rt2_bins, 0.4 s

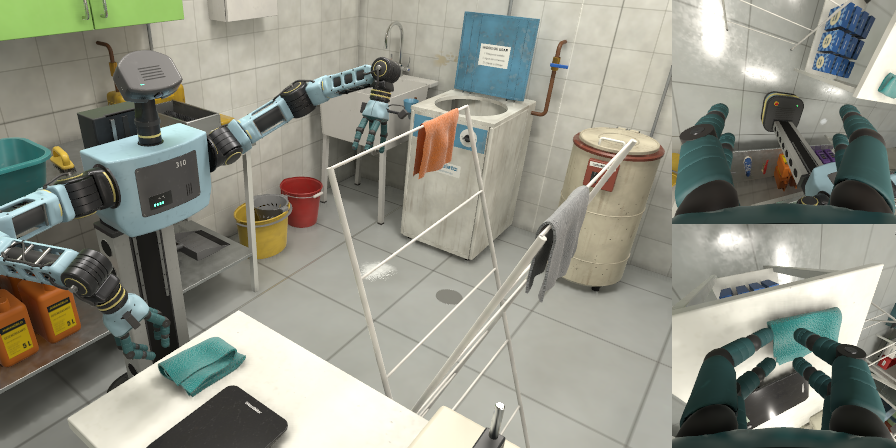R 493 -336 947, 18 36 -91, 12 91 39, 20, tips 19 -18 130, 19 18 130, -19 17 130, -19 -17 130. L 468 449 1155, 3 -33 -94, 22 -92 33, 112, tips 19 66 131, 19 -66 131, -19 -66 131, -19 66 131. Camera 1311 -775 1701, -54 69 -48, 78 62 2

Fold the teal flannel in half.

0 144 106 120 178 124 103 197 128 126 128 128 131 129 128 132 129 128 125 129 128 128 128 128 128 128 0 128 128 128 128 128 128 128 128 128 128 128 128
